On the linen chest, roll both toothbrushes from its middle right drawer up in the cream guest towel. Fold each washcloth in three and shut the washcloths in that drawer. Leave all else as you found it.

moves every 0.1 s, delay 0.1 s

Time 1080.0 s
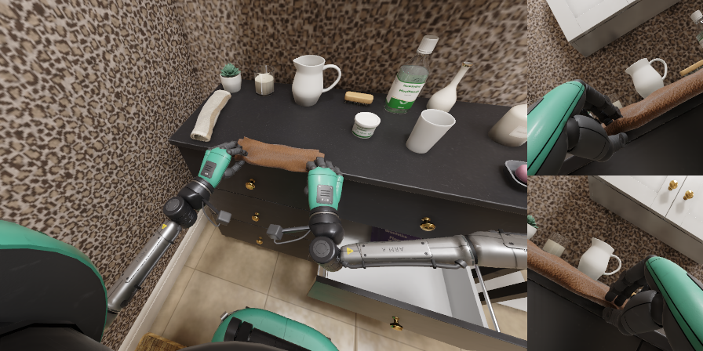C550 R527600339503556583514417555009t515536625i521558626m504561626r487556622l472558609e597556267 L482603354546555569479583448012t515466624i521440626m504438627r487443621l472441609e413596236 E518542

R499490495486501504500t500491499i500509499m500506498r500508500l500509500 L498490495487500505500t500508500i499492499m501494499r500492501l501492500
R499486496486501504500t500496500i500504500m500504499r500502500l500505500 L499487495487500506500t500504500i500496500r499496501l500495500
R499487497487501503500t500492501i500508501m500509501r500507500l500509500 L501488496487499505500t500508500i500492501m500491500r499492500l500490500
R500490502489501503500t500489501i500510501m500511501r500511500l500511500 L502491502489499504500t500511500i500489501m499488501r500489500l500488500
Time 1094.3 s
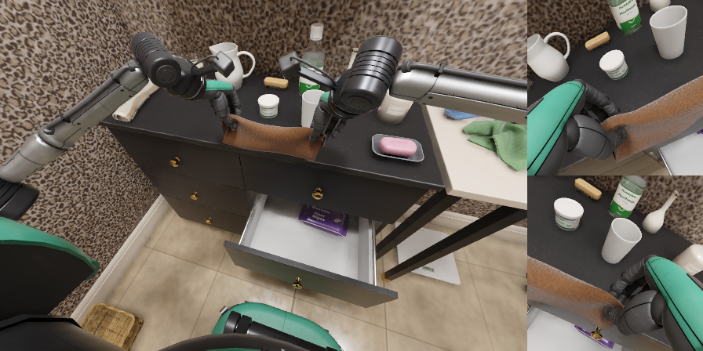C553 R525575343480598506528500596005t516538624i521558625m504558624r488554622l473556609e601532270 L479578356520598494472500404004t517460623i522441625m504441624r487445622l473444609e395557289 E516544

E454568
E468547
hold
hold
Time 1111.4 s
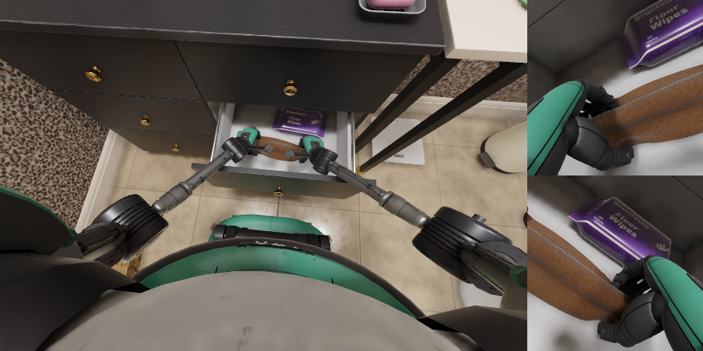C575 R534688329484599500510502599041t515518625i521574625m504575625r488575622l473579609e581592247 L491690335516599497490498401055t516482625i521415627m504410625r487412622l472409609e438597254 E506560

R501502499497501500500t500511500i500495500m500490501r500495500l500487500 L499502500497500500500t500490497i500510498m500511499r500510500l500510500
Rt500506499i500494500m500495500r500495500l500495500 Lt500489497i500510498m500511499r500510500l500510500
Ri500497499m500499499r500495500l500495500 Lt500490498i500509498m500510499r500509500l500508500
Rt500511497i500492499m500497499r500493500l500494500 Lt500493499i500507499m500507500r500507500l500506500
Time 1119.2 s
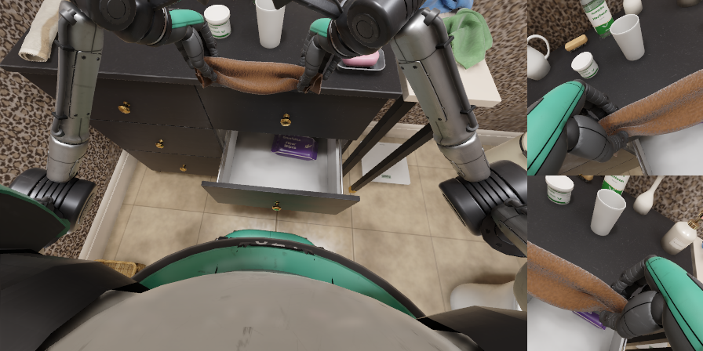C569 R521574334479598502511500599014t518530625i521559626m504559626r488552622l473553609e588577272 L476576338521598498490500401011t518464623i521437626m504439626r488444622l472443610e412583274 E506560

hold
hold
E507490
E522467
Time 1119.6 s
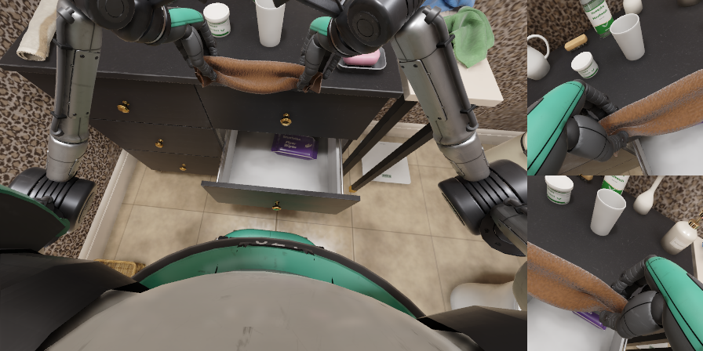C569 R521574334479598502511500599014t518530625i521559626m504559626r488552622l473553609e588578272 L476576338521598498490500401011t518464624i521437626m504439626r488444622l472443610e412583274 E506560

Ll501501500 E539442
E548429
E541439
hold
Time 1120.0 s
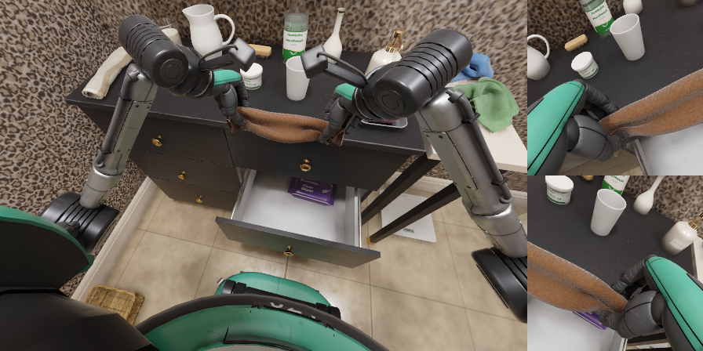C556 R535577326480598505526500597014t518530625i521559626m504559626r488552622l473553609e592581255 L491579337521598495475500403011t518464624i521437626m504439626r488444622l473444610e418586283 E514547

hold
hold
hold
hold
hold
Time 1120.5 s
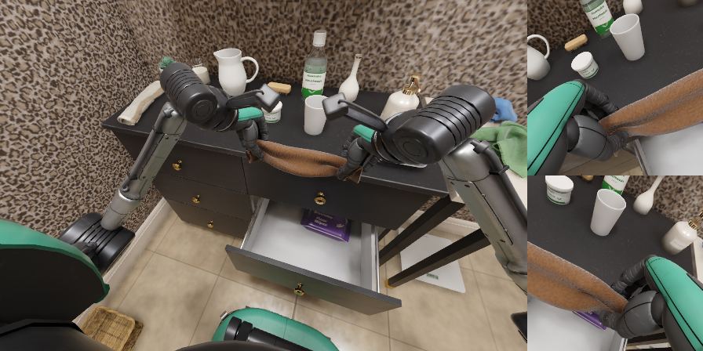C551 R540579323480598506532500595014t518530625i521559626m504559626r488552622l473553609e593582248 L498580336520598493469500405011t518464624i521437626m504439626r488444622l473444610e421587287 E518542

hold
Lm500505498 B500502500
Lt499490497i500509498 B500509500
Lt499491497 B500519500
B500529500
Lt498492497r500502499 B501538500
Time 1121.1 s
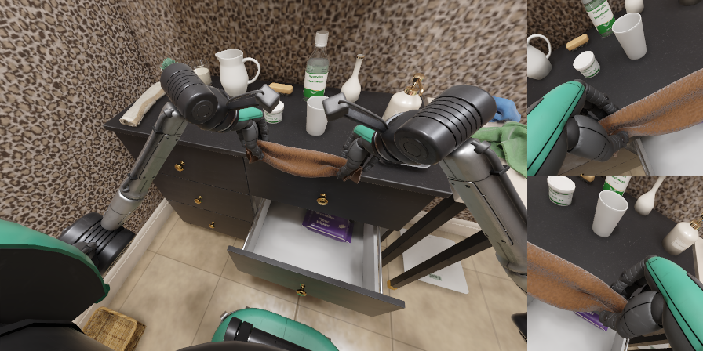C550 R540579323479598507532500595014t518530625i521559626m504559626r488552622l473553609e592582249 L497580337520598494469500405011t518464624i521438626m503439626r488444622l473444610e420587287 E518542

Lt498492498i499508498 B501546500
Lt498493498i499507498 B501552500
Lm501504499 B501556500
B501560500
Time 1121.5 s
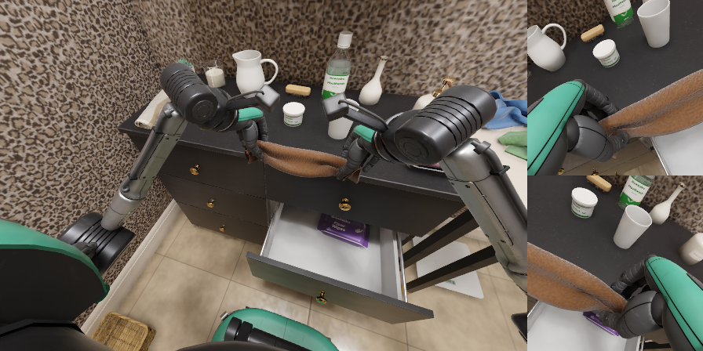C551 R540579323480598506532500595014t518530625i521559626m504559626r488552622l473553609e593582248 L497580336520598493469500405012t518465624i521438626m503440626r488445622l473444610e421587287 E518542

Lt498493498 B501562500
Lt498494498i500506498 B501562500
Ll500501500 B501559501
B500555500
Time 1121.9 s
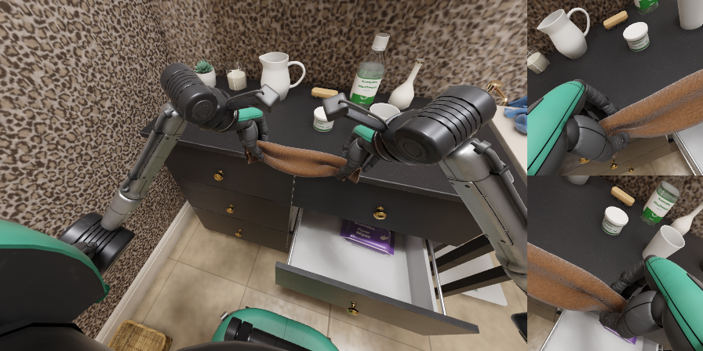C551 R541579323480598506532500595014t518530625i521559626m504559626r488552622l473553609e593582248 L498580336520598493469500405012t518466624i521438626m504440626r488445622l473444610e422587286 E518542

B500550500
Lt498493498 B501543500
Lt498492498 B501534500
Li500507498 B500525500
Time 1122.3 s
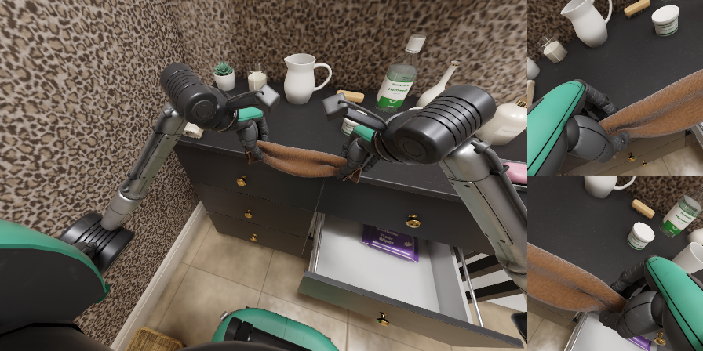C551 R541578323480598506532500595014t518530625i521559626m504559626r488552622l473553609e594582248 L498580336521598493469500405012t518466624i521438626m504440626r488445622l473445610e422587287 E518542

B500515500
R503499498
Lt498493498
Li499506498
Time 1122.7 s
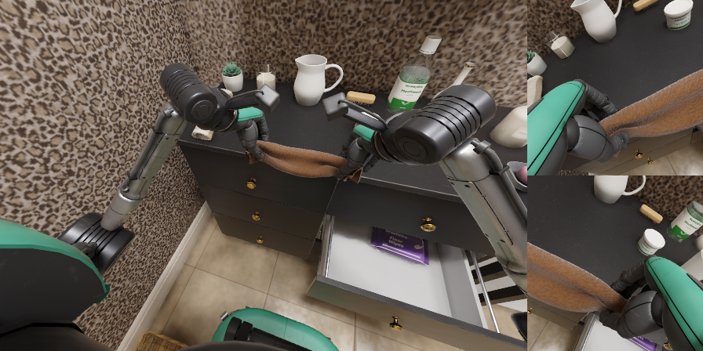C551 R541578323480598506532500595014t518530625i521559626m504559626r488552622l473553609e594582248 L498580336521598493469500405012t518466624i521438626m504440626r488445622l473445610e422587286 E518542

hold
hold
hold
hold
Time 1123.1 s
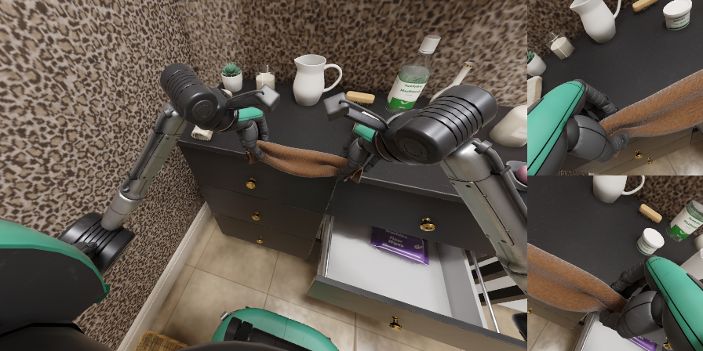C551 R541579323480598506532500595014t518530625i521559626m504559626r488552622l473553609e593582248 L498580336520598493469500405012t518466624i521438626m504440626r488445622l473445610e422587286 E518542

hold
R497500504 L497500504
R493500508 L492500508
R488500514 L487500514
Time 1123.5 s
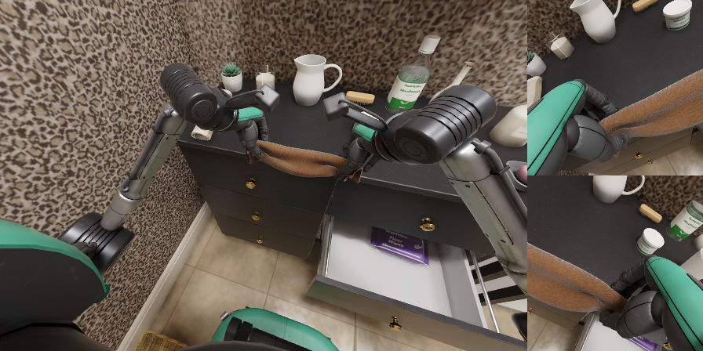C551 R540579323480598506532500595014t518530625i521559626m504559626r488552622l473553609e593582249 L497580337520598493469500405012t518466624i521438626m504440626r488445622l473445610e421587287 E518542

R485500518 L485500518
R483500522 L483500522
R483500524 L482501525
R484500525 L483501526
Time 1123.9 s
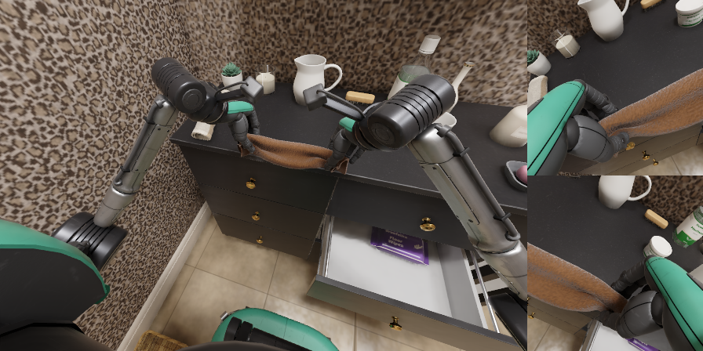C551 R535579330480598506531501595014t518530625i521559626m504559626r488552622l473553609e588581255 L492580344520598493469500405012t518466624i521438626m504440626r488445622l473445610e419586286 E518542

R486501525 L486501525
R490501524 L490502523501500501500
R494501522501500499500e497488512 L492502523
R499501521e505484511 L496503522
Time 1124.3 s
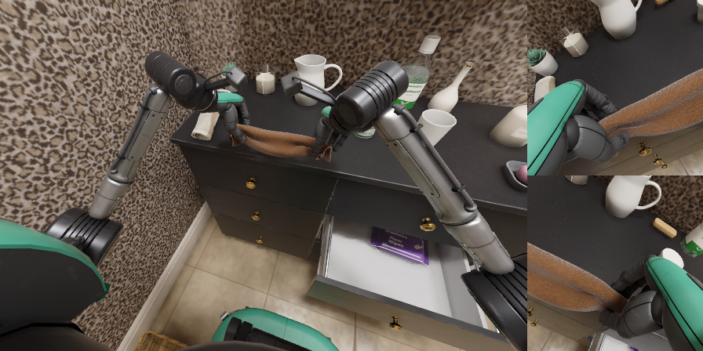C551 R529579341480598505531501595014t518530625i521559626m504559626r488552622l473553609e581578262 L486581355520598493469500405012t518466624i521438626m504440626r488445622l473445610e418584288 E518542

R503502521501500500500e504487508 L500504521
R506506521e500493505 L505507521
R507509521 L507510522
R508515521 L507514522
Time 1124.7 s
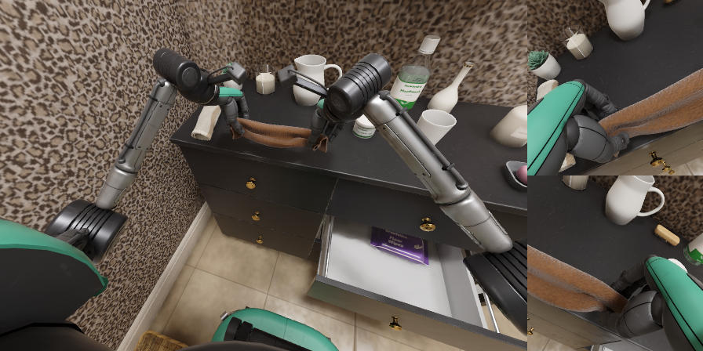C551 R529581350480598506531500595014t518530625i521559626m504559626r488552622l473553609e582573266 L486583364519598493469500405012t518466624i521438626m504440626r488445622l473445610e420582292 E518542

R508519521 L506518521
R508522518 L506521518
R506522514 L505522514
R504522508 L503521509501500501500
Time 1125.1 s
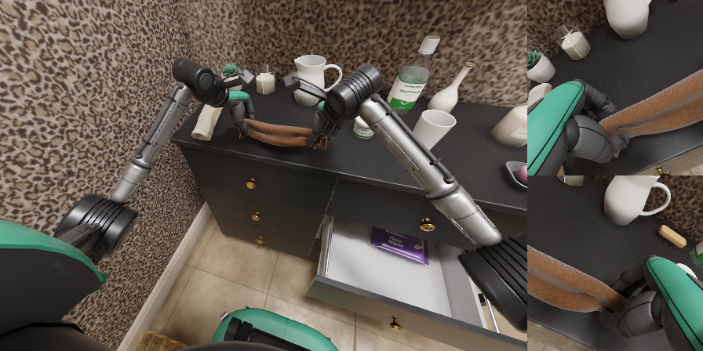C551 R531588358480598506531500595014t518530625i521559626m504559626r488552622l473553609e580573267 L488591373519598493469500405012t518466624i521438626m504440626r488445622l473445610e424582294 E518542

R503520504500500498500 L501519505
R502516501 L500515502
R501511500 L500511501500500501500
R501507500t497504499i500498499m500500499r500502500l499503501 L500507500t498496499i500504499m500502499r500498500l499497500
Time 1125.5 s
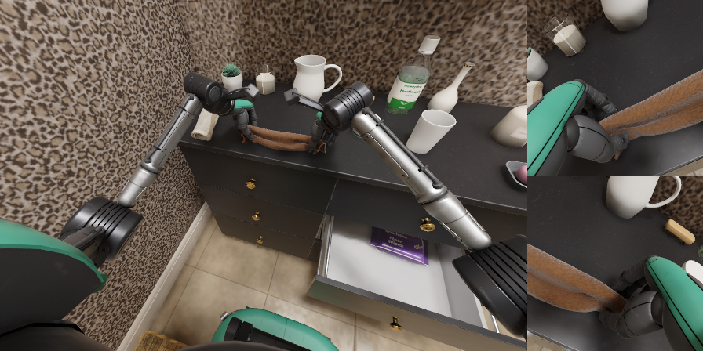C550 R532596361482598506531500595014t518530625i521559626m504559626r488552622l473553609e579575266 L489599375519598494469500405012t518466624i521438626m504440626r488445622l473445610e425584293 E518542

Rt497501499i500502499m500503499r500507500l499509501 Lt497501500i500500499m500498499r500493500l500494500
Rt497499499i500505499m500505499r500509499l500511500 Lt497505500i500498499m500496499r500492500l499490500
Rt498499499m500505500r500508499 L500502500500500500500t497505500i500498499m500496499r500492500l500491500
Rt498499499i500504499m500504500r500509499l501506499 Lt498504500i500498500m500497500
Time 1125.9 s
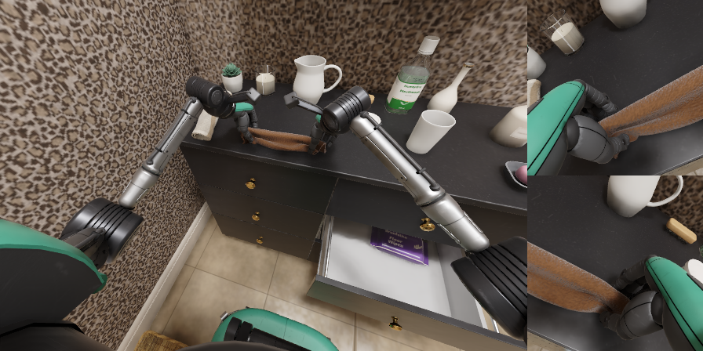C550 R532597362482598506531500595018t516529625i521562625m504562625r488558622l472561610e579575266 L489600376518598494469500405016t517468624i521437626m504438625r488440622l472439610e425584293 E518542

Rt499499500i499503500m500504501r500507500l500505500 Lt498503500i500498500m500496501r500496500l500496500
Rt499493499i500507500m500509500r500511500l500509500 Lt498509500i500492500m500490501r500492500l500492500
Rt499492500m500510501r500508501 Lt498510500i500494500m500489501
Rt499492499m500509500r500506501 Lt499507500m500490500
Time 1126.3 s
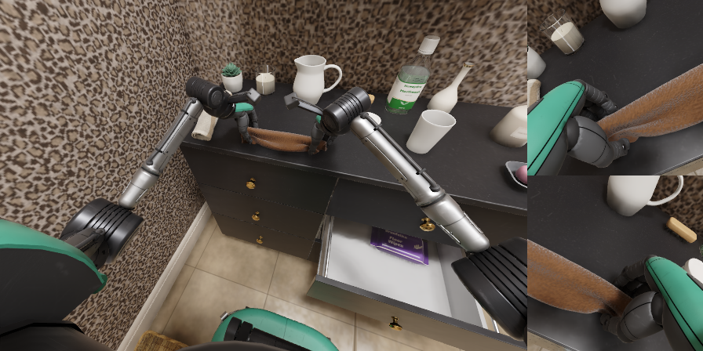C550 R533597361482598506531500595026t515527624i521568625m504567625r488568621l472569609e579575266 L489600376518598494469500405026t515474624i521433625m504433625r487433622l472431610e425584293 E518542

Rt500498500 Lt501501500
Rt501501500r500502500 Lt501498500
R500501500t501505500i500499500m500501500r500496500l500497500
Rt501510499i500496500m500497500r500495500 Lt501495500i500502500r500504500l500504500
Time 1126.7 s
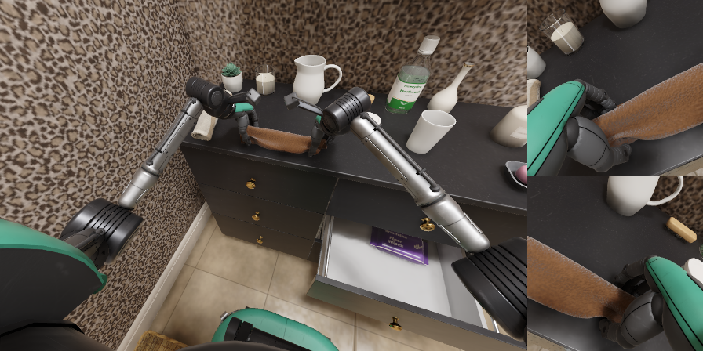C550 R533597361482598506531500595038t514521624i521572625m504575625r488573622l473574609e579575266 L489600375518598494469500405038t514480624i521429625m504425625r487428622l472426610e425584293 E518542

Rt501515498i499493499m500495500l500497500 Lt501492498i500504499m500501500
Lt501490498i500505499m500502500
Ri500496499m500497500r500498500l500498500 Lr500502500
Rt500499500i500501500m500501500r500501500l500501500 Lt500500501i500499500m500500501r500498500l500498500
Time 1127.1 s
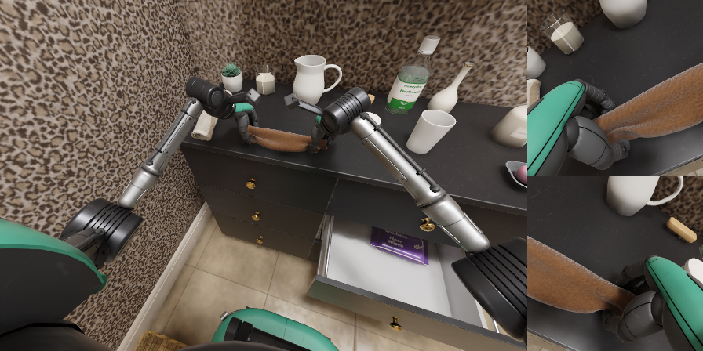C550 R533597361482598506531500595021t516533623i521567625m504571625r488569622l473570609e579575266 L489600375518598494469500405028t516472623i521432625m504426624r487431622l472430610e425584292 E518542

Rt499488502i500507501m500505501r500507500l500507500 Lt499510502i500493501m500497501r500493500l500493500
Rt499482502i500511501m500508501r500511500l500510500 Lt499515502i500489501m500495501r500489500l500490500
Rt499483502i500510501r500510500l500509500 Lm500494500l500491500
Rt500491500i500506500m500506500r500507500 Lt500507500
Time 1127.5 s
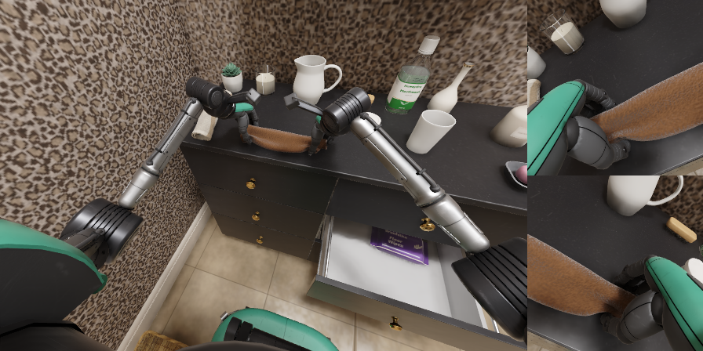C550 R533597361482598506531500595035t515524624i521573625m504574625r488574622l472576609e579575266 L489600376518598494469500405038t515478625i521426626m504425625r487425622l472423610e425584293 E518542

Rm500505501r500505500 Lm499496501
hold
Rt500498500i500501500m500504501r499503500l500502500 Lt500502500i500499500m499496501r500499500
Rt500493500i500507500m499510500r499508500l500507500 Lt500507500i500493500m500490501r500493500l500494500
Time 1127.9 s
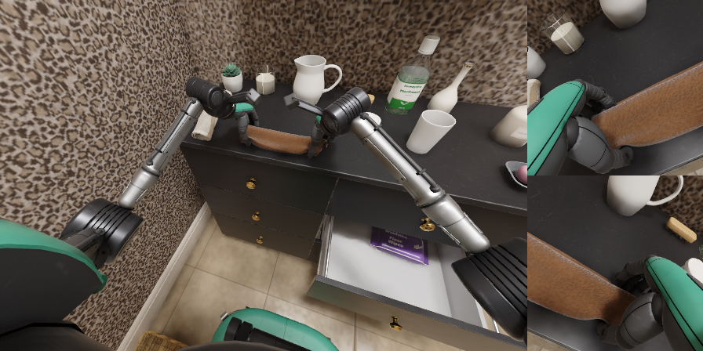C550 R533597361482598506531500595049t515515624i521579625m504579625r488581621l473581609e579575266 L489600375518598494469500405049t515485625i521422626m504421625r487421622l472418610e425584293 E518542

Rm499511500r500509500l500506500 Lm500489500l501494500
Rm499509500l500504500 Lm500491500
Ri500501500m500505500r500504500
Rr500501500 Ll500499500
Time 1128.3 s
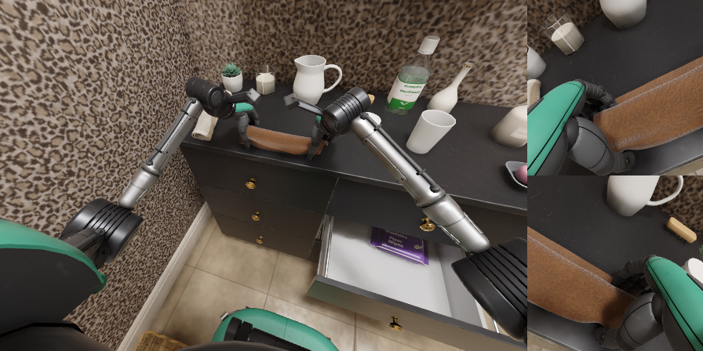C550 R533597361482598506531500595063t515509624i521585625m504589625r488590621l472588609e579575266 L489600376518598494469500405063t515491625i521415626m504412625r487414622l473412610e425584293 E518542

Rt500497500i500503500m500504500r500503500l500502500 Lt500504500i500496500m500495500r500496500l500496499
Rt500493500i500507500m500508500r500506500l500505498 Lt500507500i500493500m500492500r500493500l500494498
Rr500507500l500505498 Lm500492500
hold
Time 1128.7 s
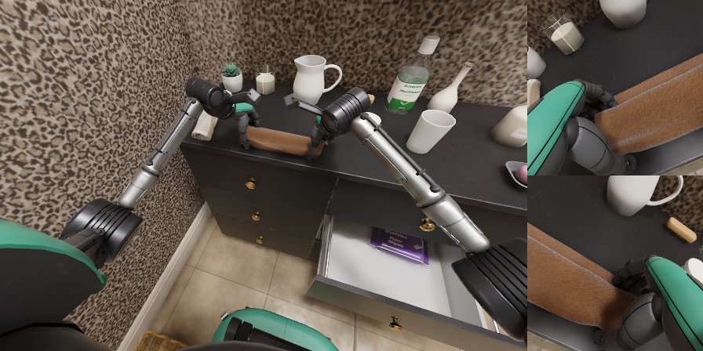C550 R533597361482598506531500595073t515504624i521590626m504595625r488595621l473590609e579575266 L489600375518598494469500405074t515496625i521410626m504406625r487409622l473408608e425584293 E518542

Rt500497500i500503500m500504500r500503499l499506498 Lt500505500i500496500m500495500r500496500l500497499
Rt500493500i500506500m500507500r500507499l500506497 Lt500507500i500493500m500492500r500493500l499495498
Ri500506500m500507500l500507497
Rl500505498 Lr500497500
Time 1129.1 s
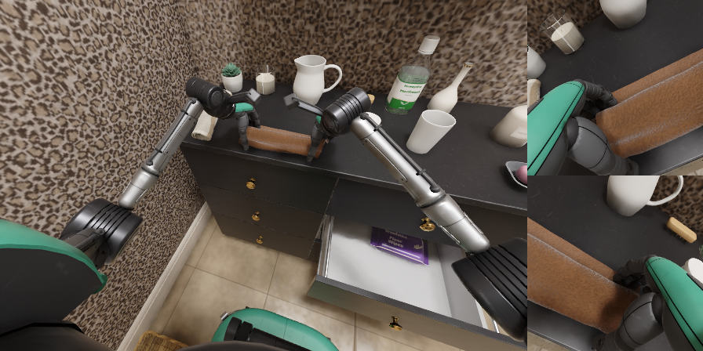C550 R533597361482598506531500595086t515497624i521596626m504601625r488601621l473594607e579575266 L489600375518598494469500405088t515503625i521403626m504398625r487402622l472403606e425584293 E518542

Rt500497500i500503500m500504500r500500501l499506497 Lt500504499i500496499m499495499r500496500l500496498
Rt500495500i500504500m500506500r500501501l499506497 Lt500505499i500495499m499494499r500495500l500496498
Ri500504500 Ll500496498
Rm499503500 Lm500498500
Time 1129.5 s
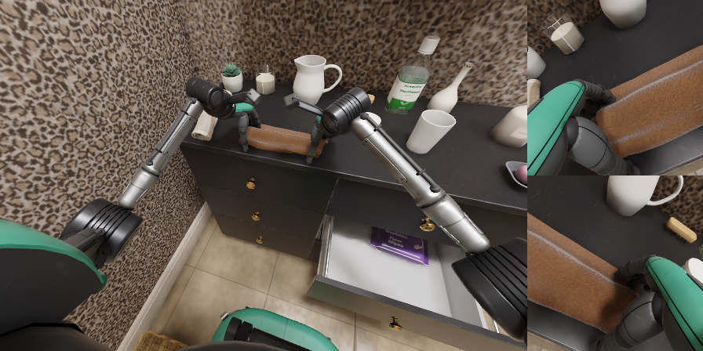C550 R533598361482598506531500595096t515491624i521602625m504608625r488604621l473599605e579575266 L489600375518598494469500405096t515509624i521397625m504391624r487397622l472398604e425584292 E518542

R500499500m499500500 L500499501m500501500
R500496500m499498500 L500496500m500503501
R500491500m499497500r500499500 L500491500i500501500m500504501
R500484500m500496500 L500484500m500504501l500501500
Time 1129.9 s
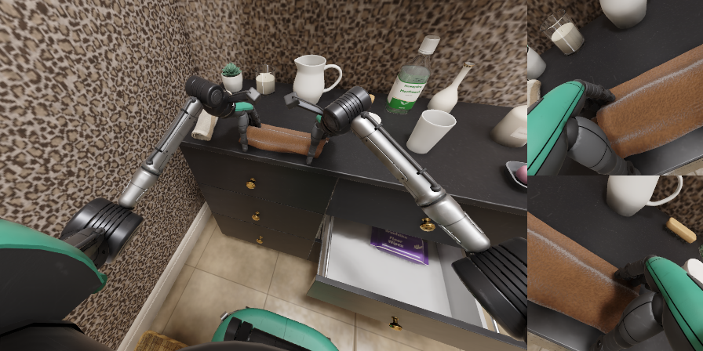C551 R533597361482598506531500595096t515490624i521601626m504608625r488605621l472602604e579575266 L489599375518598494469500405096t514510624i521396625m504392625r487396622l472397603e425584293 E518542

R500478500t500504501i500500499r500497500l500498501 L500478500t501495501i500505501m500504501r500502500l500502501
R500476501t500505501i500498500m501494501r500495500l500497502 L500476500500500499500m500505500r500504500
R500477502500500501500t500506501m500494501r500495500l500496502 L500477502t500494501i500506501m500505500r500504500l500503502
R501482503t500504500i500501499m500494500r500495500e502491506 L500482503500500499500t500496500i500504500m500504500r500504500l501504502
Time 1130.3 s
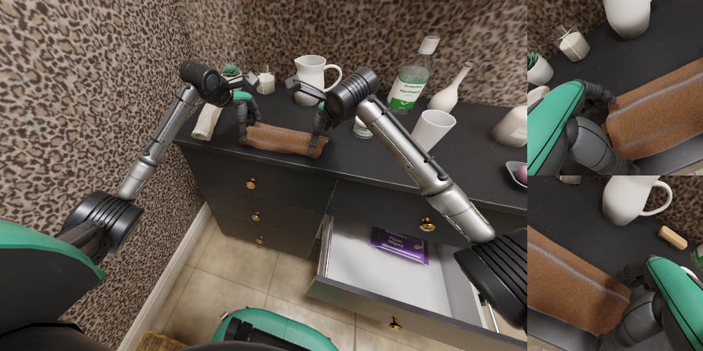C550 R533588361482598506531500595090t515494625i521597627m504602625r488600621l472599605e579572268 L489591376519598494469500405091t515505625i521401626m504398625r487399622l472399604e426582295 E518542

R501487503501501501500m500495500 L501488502m500505500r500504500l500501501
R501494501i500504498 L501493501t500495501i500501500m500502500l500502501
Rt500501500i500507498m500499500 Lt500500499m500501500r500501500l500499500
Rt500509501i500503499m500498500 Lt500501500m500501500l500501501
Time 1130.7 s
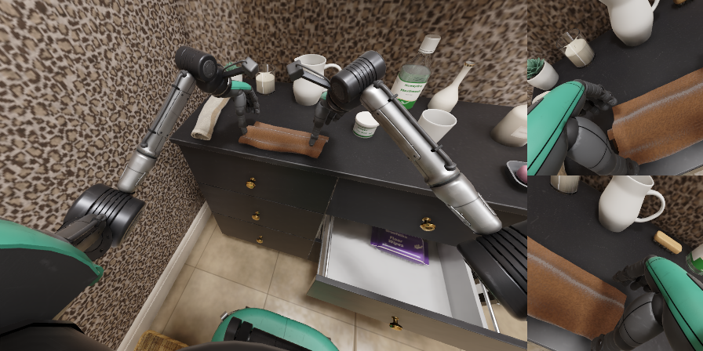C551 R533583362480598507532500595083t515498625i521595627m504596625r488597621l472597606e579570269 L490586376519598494469500405082t515500625i521404626m504403625r487403622l472402606e427580298 E518542

Rt500500499i500504498m500499500 L500500499
Rt500501500i500500499m500497500r500497500l500498501 L500500500t500499500i500501500m500503500r500502500
R502500503499500500500i501500499m500499500r500498500 L502501504499500500500t500496500i500500499m500501500r500503500l500502501
R504501507498500501500t500508501i500505499m500497500r500498500 L505501508498500500500t500489501i500503501m500502500r500505500l500503501
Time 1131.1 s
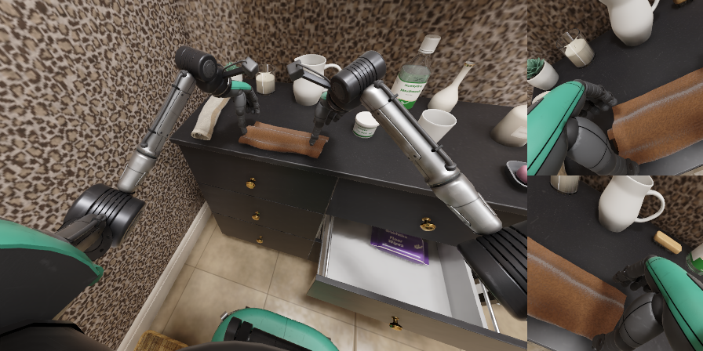C551 R533583362480598507532500595079t515500625i520593628m504594625r488595621l472596607e579570269 L490586377519598494469500405081t515501625i521405626m504405625r487404622l472404607e427580298 E518542

R506502511496500501500t500501500i501510498r500497500 L508502513497500501500t500498500i500503500m500505500l500505502
R508505514495500501500t500504500i500504498m500493500r500492500l500494502 L510504516497500502500t500495500i500508500m500508500r500506500l500506502
R508506515495500501500t500507499i500495499m500488500r500488500l500489502 L511506518496500502500t500493499i500508499m500512500r500510500l500509501
R509508515495500501500t500509500i500494499m500488500r500488500l500490502 L511508518495500502500t500491499i500510499m500512500r500512500l500509501
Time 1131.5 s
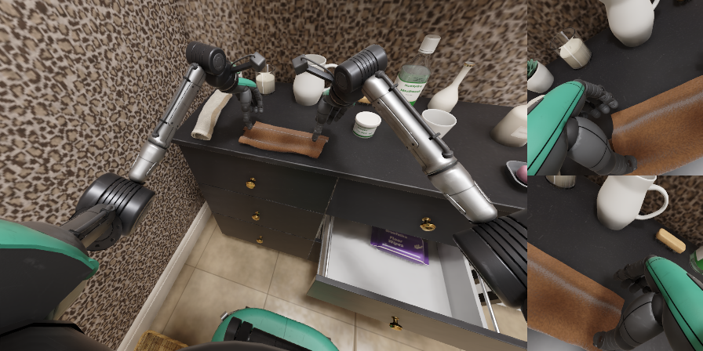C551 R536585367479598501531506595073t515504625i521596627m504589625r488589621l473591608e577567272 L493588382517598489469495405069t515495625i521411626m504411625r487410622l472411609e432577302 E518542

R508510513494500502500t500509500i500496498m500488500r500488500l500489500 L509511516495500502500t500491500i500511500m500512500r500512500l500511500
R507511511494500502500t500510500i500494499m500488500r500488500l500488500 L507512513496500502500t500489500i500512500m500512500r500511500l500506500
R503513506495500501500t500509500i500490500m500488500r500488500l500489500 L505513509497500502500t500490500i500512500m500507500r500505500l500508500
R502513503496500500500t500509500i500489500m500493500r500493500l500490500 L503514505497500502500t500491500i500505500m500505500r500506500l500504500
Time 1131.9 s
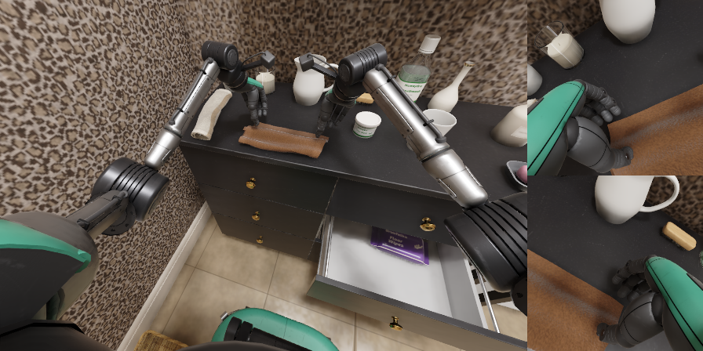C551 R538589372477597492530515594049t515517625i521588626m504573626r488573621l473576609e574563275 L496592388514597482469487406041t515482625i521425625m504426625r487425622l472422609e439573307 E518542

R501514500t500510500i500489500m500494500r500495500l500495500 L501515501t500497500i500504500m500503500l500504500
R500514500t500504500i500489500r500497500l500496500 L500515499t500500499i500501500m500501500l500503500
R500512499t500505500i500488500 L500513499t500495498i500505499m500503499r500507500l500507500
R500509500t500504499i500498500m500498500r500498500l500498500 L500508500t500499500i500501500m500501500r500501500l500501500
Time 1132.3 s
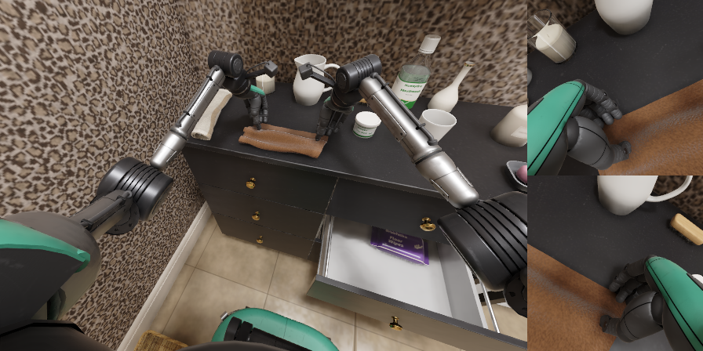C551 R538596372476597489530518594029t515526625i521574626m504566626r488566621l473568609e572563276 L497599389513597480469485406032t515477624i521430625m504430625r487430622l472428609e441573307 E518542

Rt501513497i500497499m500495499r500497500l500497500 L500505500t500498500i500501500r500504500l500504500
R500502500t500503500i500495500m500499500r500498500l500498500 Lt500493499i500503500m500501500r500502500l500503500
R500502499499500501500i500495500 L499503498498500500500t501484496i500508498m500504499r500503500l500504500
R500501499497500501500t499498501i500496500m500499500r500498500l500498500 L499503498497500501500t502477493i500512497m500507499r500502500
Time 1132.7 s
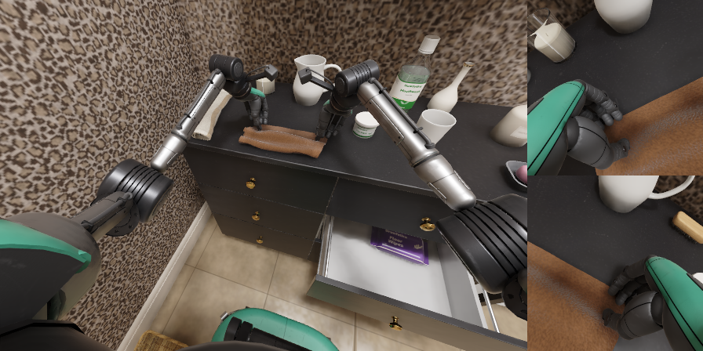C550 R538597372477597489530518594017t515533624i521567626m504562625r488564621l473566609e572564276 L497600389513597481469485406023t515471623i521434625m504433624r488435622l472433610e441573307 E518542

R499501498496501501500t500499500i500499500m500501501r500497500l500497500 L499502497496500501500t502479492i500512496m500507498r500503500l500503500
R499501498496501501500t501507498i500496499m500499500r500496500l500495500 L499502497496500501500t502485494i499510497m500506499r500503500l500504500
R499501498496500502500t502516495i500492498m500497499r500497500 L499502497496499501500t501492497m500505499r500503500l500504500
R500500498495500502500t502524491i500487496m500495498 L499501498496499501500t498514507i500496503m500499503r500500501l500502500
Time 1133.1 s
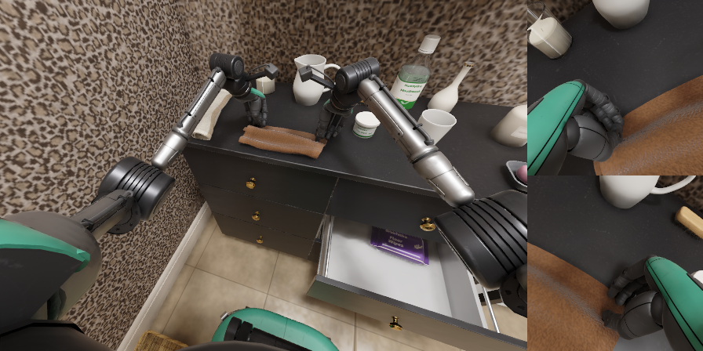C551 R538597371475596485531523592012t516535623i521563625m504561624r488560621l473562609e571563276 L497600388512596476469481407000t517452617i521443623m504441622r488440621l472437610e442573307 E518542

R500499498497500501500t502523489i500487495m500494498r500499500 L499501498495500501500t499515507i501494503m500495503r500501501l500502500
R499498498501500500500t502516492i499490496m500495498r500498500l500499500 L499501498494500501500t500506504i501499501m500498502r500502501l500503500
R498497498505500498500t502512494m500496499l500498500 L499501497496500501500t500503502i500502501m500501502r500501500l500501500
R499498498508500497500t499488506i500501502m500501503r500496500l500495500 Lt500495499i500502500m500500501r500502500l501502500
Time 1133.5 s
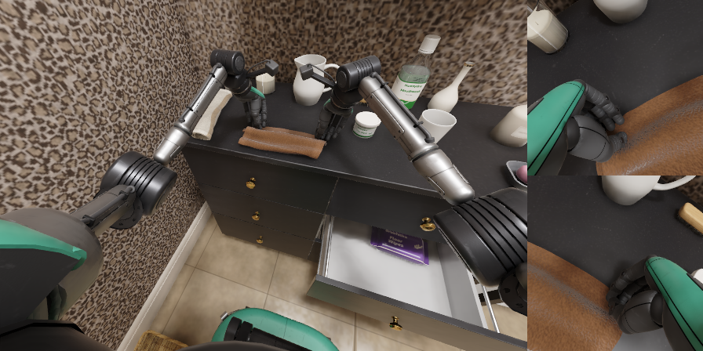C551 R538597370474595483530525592000t516550618i521558623m504555622r488558621l473560609e570562277 L496600387510595470470474408007t516463623i521440625m504441624r488442621l472440610e443571308 E518542

R499498497510500497500t499490506m500500503r500496500l500495500 L499501497t501486495i499507497m500502499r500502500l501503500
R498498497511499496500i501499501m500499502r500496500l500495500 L499500497501500500500t502477490i499512495m500505498r500503500l500504500
R498498497512499496500t500499502i500497500m500496500r500496500l500494500 L499499497504500499500t502482493i500509497m500504499
R498499497512499496500t500503501i500496500m500495500r500496500l500495500e514511487 L499497498508500497500t502490496i500507498m500502500
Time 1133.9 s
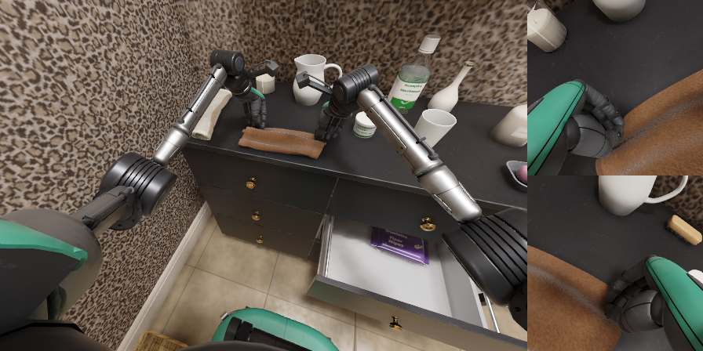C551 R538596370480598497531509595000t515541624i521558625m504554625r488553621l472554609e574568273 L496600386510595471470475408000t515453620i520444624m504445623r488445621l472443610e443571308 E518542

R499500497508500498500t500504500i500496500m500495500r500496500l500496500 L499498498511500496500t500507504i500501501m500500502r500504500l500505500
Rt500505500i500496500m500495500r500496500 L499498498512500496500t500506504i500502501m500502502l500506500
R500500500501500500500t500505500i500495500m500495500 L499498497512500496500t500503503i500503501m500503501r500504500l501506500
Ri500495500 L499498497512500496500t500498501i500505500m500505500r500504500
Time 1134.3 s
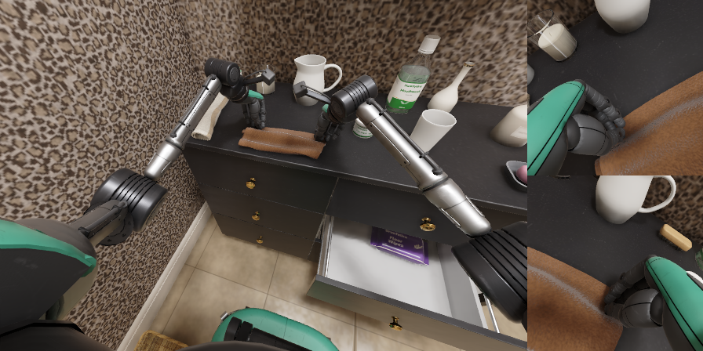C551 R538596370482598507531499595000t515543625i521554626m504550626r488548621l472549610e578571269 L496599386515598486469491405000t515458624i521445626m504446625r488449621l472449610e437577304 E518542

Ri500494499m500497499 L499499497508500497500t500496500i500506499m500505500r500504500
Rt501509497i499496498m500497498 Lt500495500i500507499m500505500
Rt502519494i499491497m501494497 Lt500496499i500504499m500501499
Rt503530487i498486494m501492495 Lt500499499i500502499r500496500l500498500
